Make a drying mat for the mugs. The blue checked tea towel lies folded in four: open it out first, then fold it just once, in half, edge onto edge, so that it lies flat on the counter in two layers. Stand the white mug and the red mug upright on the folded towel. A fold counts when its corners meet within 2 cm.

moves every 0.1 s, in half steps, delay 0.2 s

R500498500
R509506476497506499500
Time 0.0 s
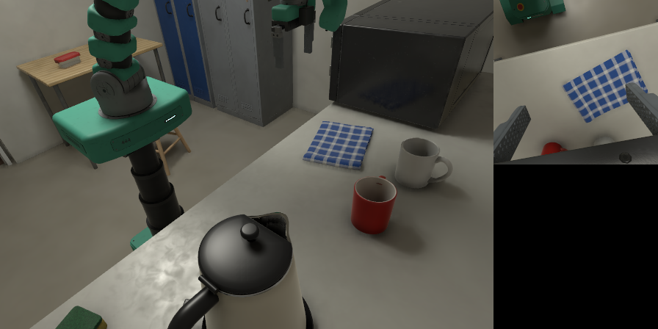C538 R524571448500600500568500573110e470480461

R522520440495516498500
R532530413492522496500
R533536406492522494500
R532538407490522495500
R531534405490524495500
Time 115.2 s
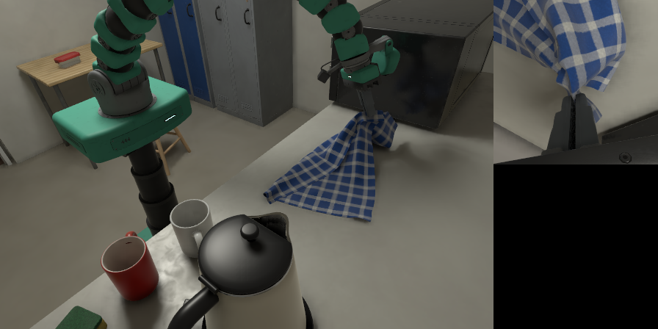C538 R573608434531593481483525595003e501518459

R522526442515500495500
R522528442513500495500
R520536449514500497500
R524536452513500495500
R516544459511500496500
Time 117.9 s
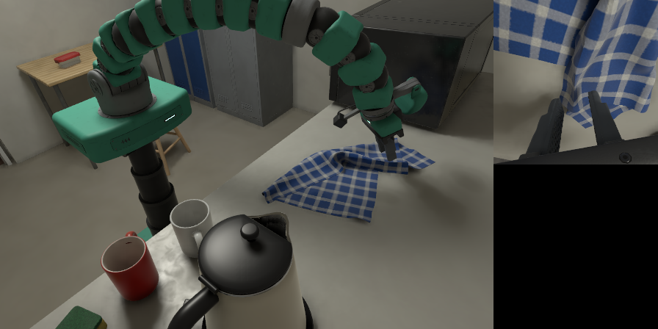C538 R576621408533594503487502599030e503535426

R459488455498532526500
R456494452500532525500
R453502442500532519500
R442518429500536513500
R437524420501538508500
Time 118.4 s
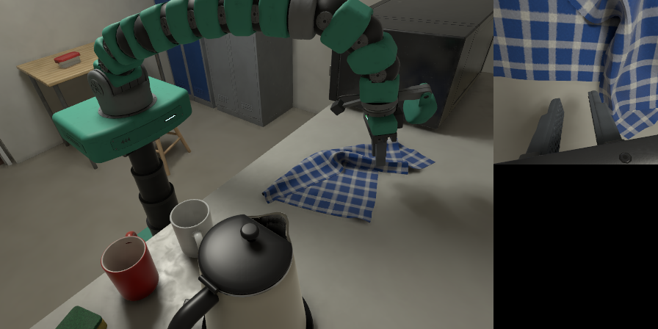C538 R567617398514599498511501599030e504535422

R438526418502538506500
R449534431499532504500
R466548457499520503500
R485548480499510503500
R493536492
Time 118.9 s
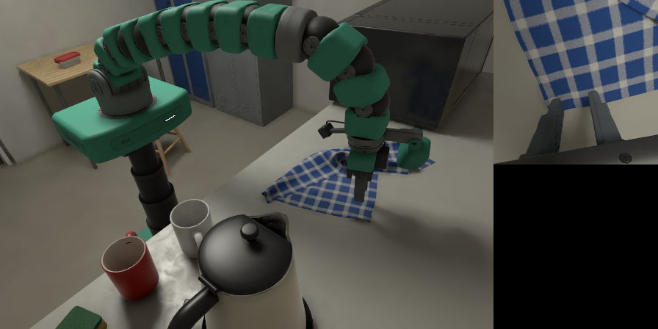C538 R552625378505600496543501590030e500540411

R499520503
hold
hold
hold
R487500492500504500500
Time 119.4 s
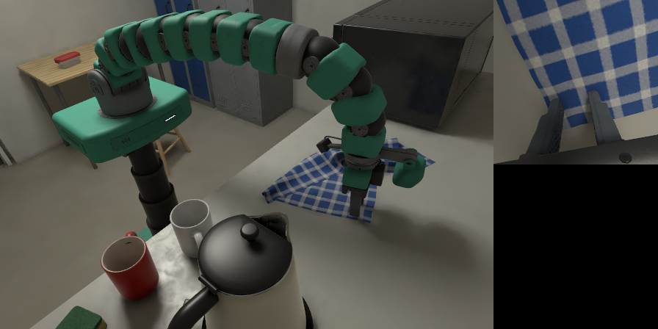C538 R550633375504600496547502588030e500546409

R467500477500512500500
R450500464503518501500
R447500463503520503500
R447500461501520504500
R447500461501520502500
R447500461501518502500
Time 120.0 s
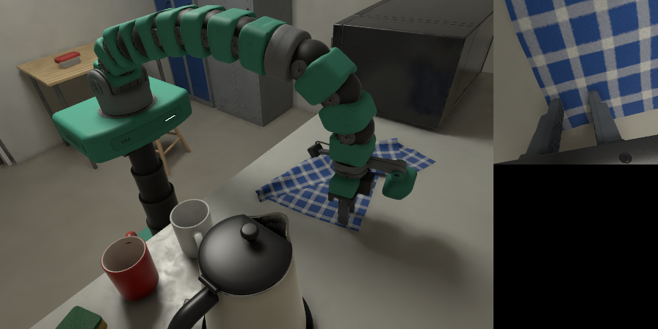C538 R543633370503600497555501584030e495543404

R444500460501518504500
R444500460501520504500
R445500462501520504500
R457500472501516504500
R477500487
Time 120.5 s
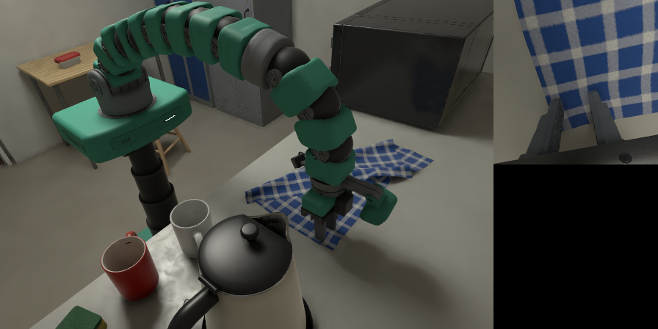C538 R528634358501600498570501571030e488540397

hold
hold
hold
R504458505
R512424511498498501503
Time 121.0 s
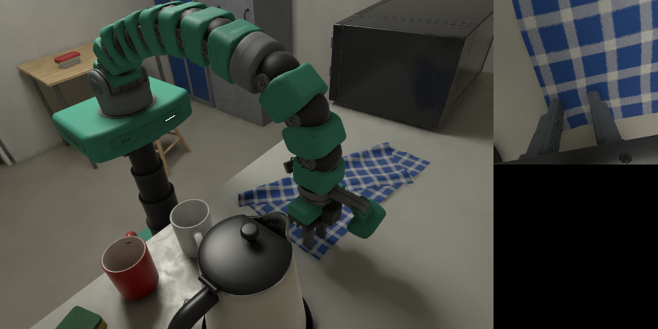C538 R523634354500600499575501566030e485540394

R540432531493492492500
R567466547489484485504
R585484558488480483500
R586492559488482483500
R586498561488482483500
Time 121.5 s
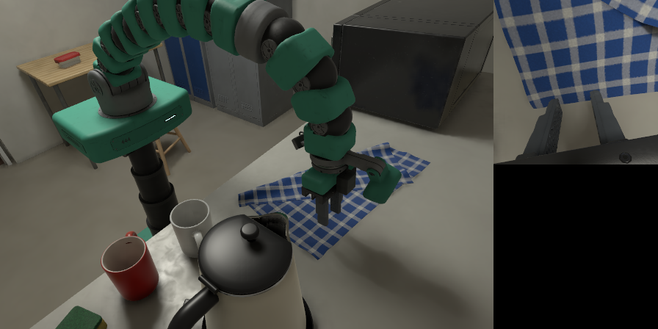C538 R531622360505600494571501570034e487531401

R588494561487482481504
R588494561487482481500
R586496561487482481500
R586496559487482481500
R586496561488482483500
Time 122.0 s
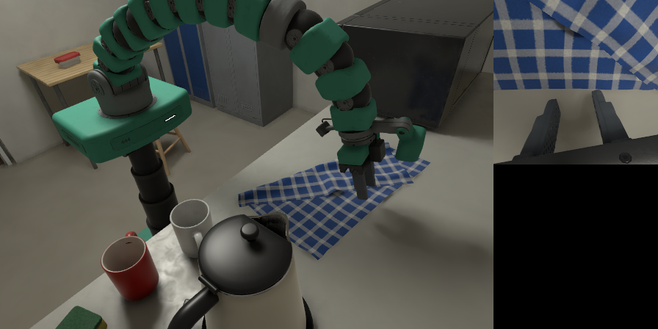C538 R557622378524596484557499582038e495529415

R588502559489486487500
R585512558491492492503
R583522556492498496500
R578522554
R548514534497502499500
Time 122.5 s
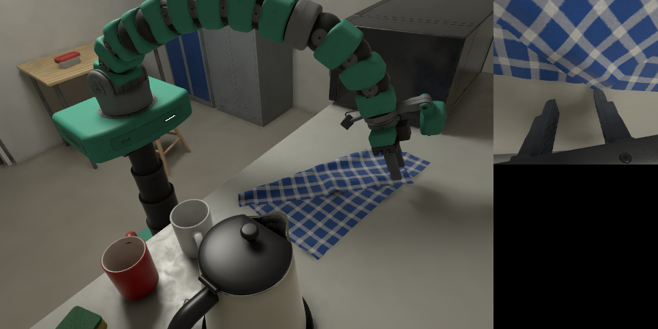C538 R580624393535591479547502588041e505536428

hold
hold
hold
R501498502
hold
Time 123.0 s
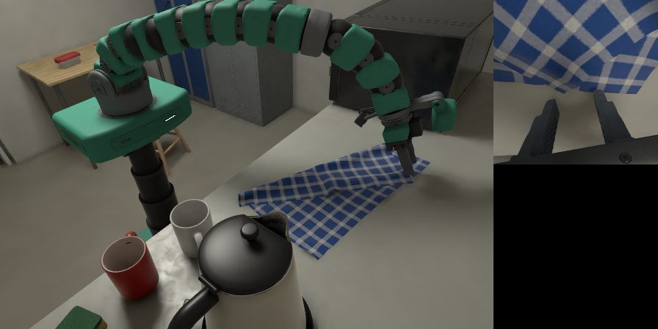C538 R588627399535591477548504588041e512545433

hold
hold
R502514499499498498500
R505528496
R503528497
R500514500
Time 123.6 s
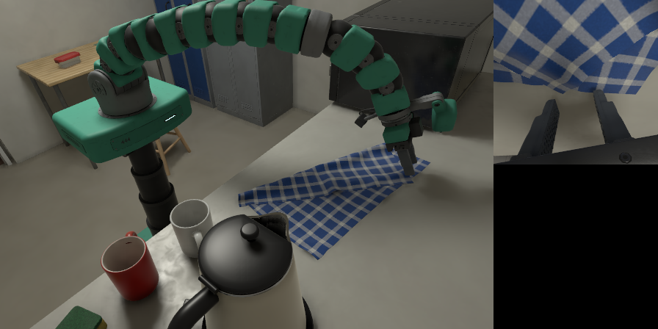C538 R589628399536591477548504588041e512546433

R499504503
R501498502499500498497
hold
hold
R500498500
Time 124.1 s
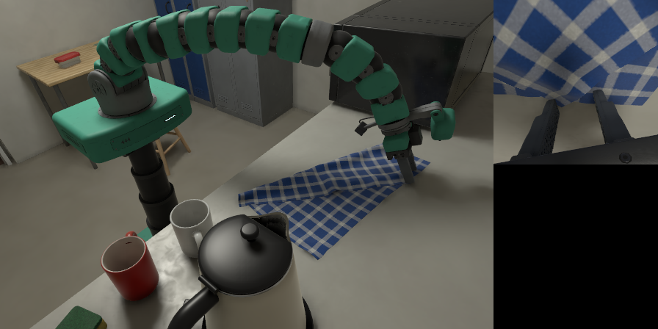C538 R589632398536590477547503588041e512549432

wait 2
R500500500
R498506501500500500503
R498508501
R500510500
hold
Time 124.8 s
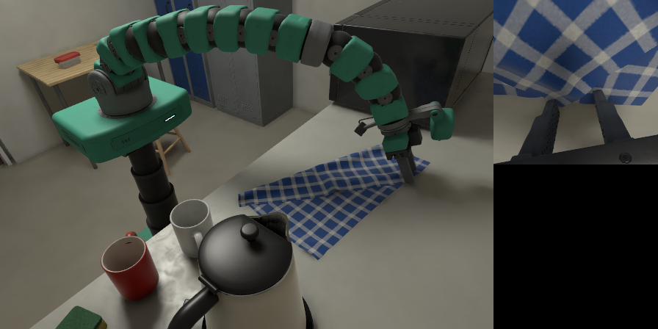C538 R589632398537590477547503588041e512549432

R501512502
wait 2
R501512502501500502500
R500514500
R500516500
R501516502501500502500
R499516498501500502510
R496516495
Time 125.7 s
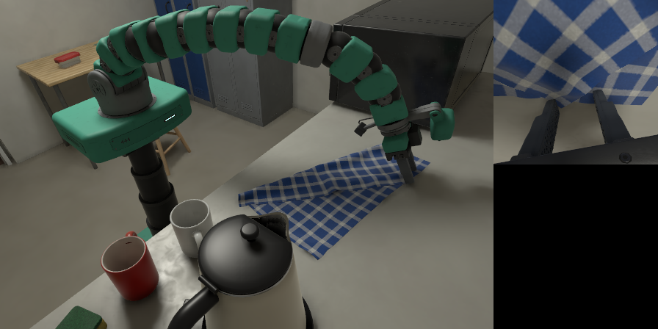C538 R589632398537590478547502588040e512550432

R494516489501500502525
R490516484
R491516486499500503514
R489516480499500503500
R490516484499500503515
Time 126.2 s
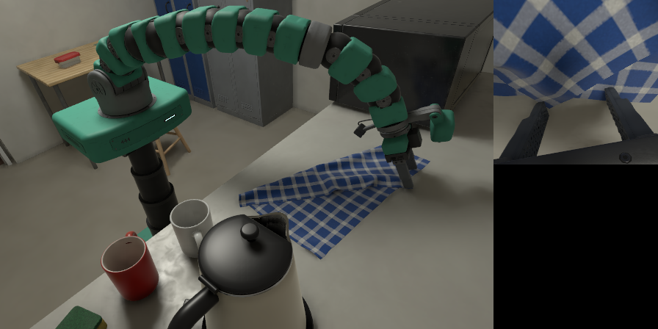C538 R589632397538590479547501588066e511549430

R486516477
R490516484498500505512
R488516483
R492516488
R492516490497500503500
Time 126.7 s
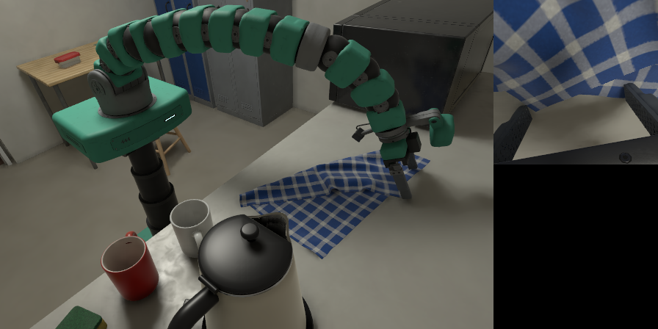C538 R586632393538590480547500588108e510549427

hold
hold
hold
R496486493498496505490
R489476487498490505490
R487476481497484503490
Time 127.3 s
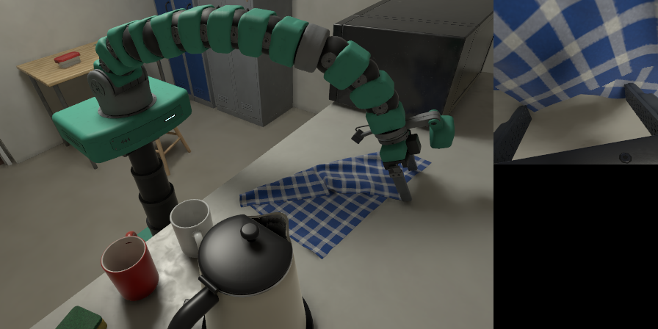C538 R586632391539590479547500588108e509549426

R484488478497478503460
R485496475499476503460
R483496476499478503460
R489496487501486502478
R497496497501494502500
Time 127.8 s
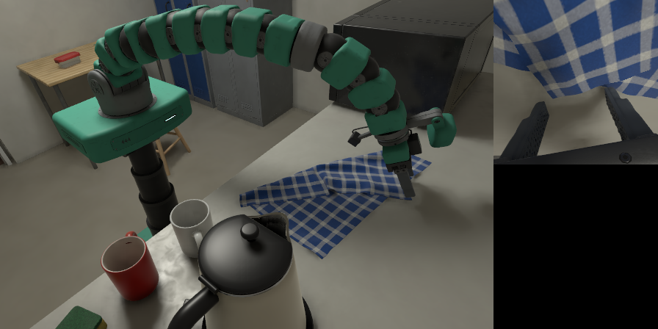C538 R583629386539591484533503595058e506547420

R498498501
hold
hold
hold
R504508505501500496500
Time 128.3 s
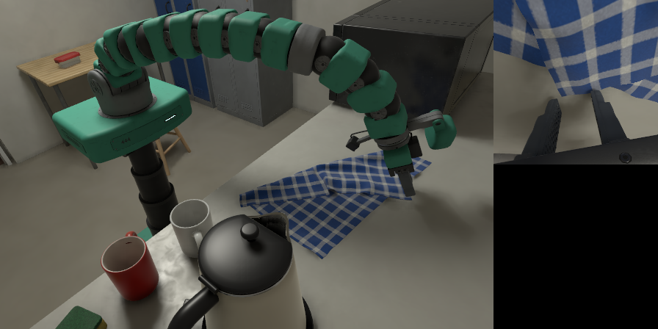C538 R582629384538591486526504596036e505547417

R508516506502500493500
R505514502502500495500
R503506501
R501500502499500498500
hold
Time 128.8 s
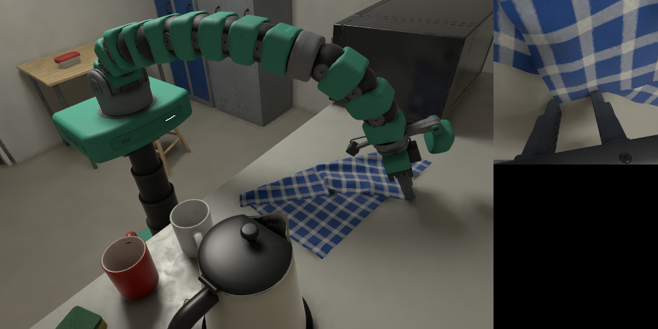C538 R583632385541590487526501596036e505549417

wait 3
R501502502
hold
R501502502500500500465
hold
hold
R500500500
hold
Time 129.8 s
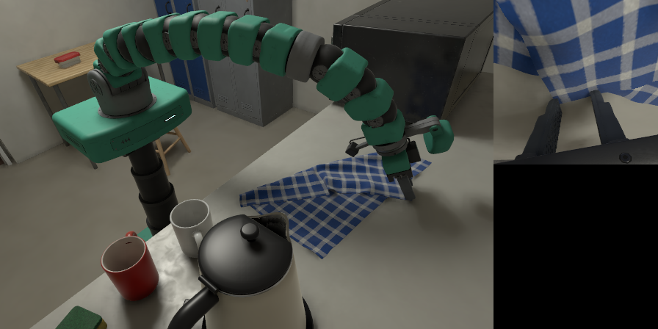C538 R583632385542590488527501596021e504549417

R500502500
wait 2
R497484497500500500524
R494474489500502500535
R491482480
R488504477503504501500
R490514482
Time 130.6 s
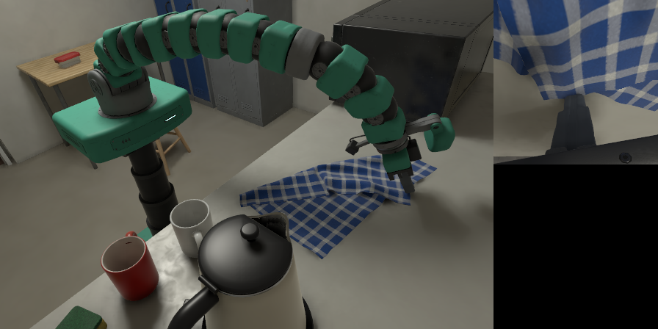C538 R582630384542590487527501596009e504548416

R494512496
hold
R498498501
hold
hold
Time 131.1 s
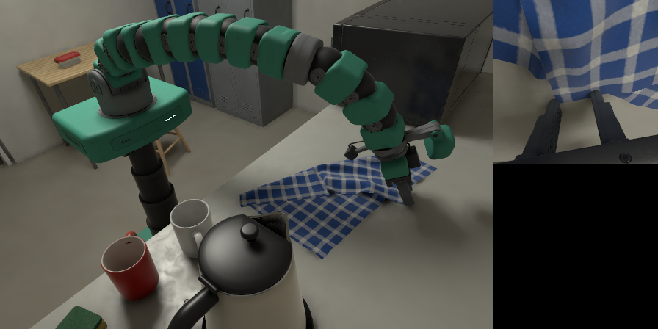C538 R581632381541590488529500596035e503550414

hold
R500500500
R500502500
R498504501
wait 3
R498504501500498500500
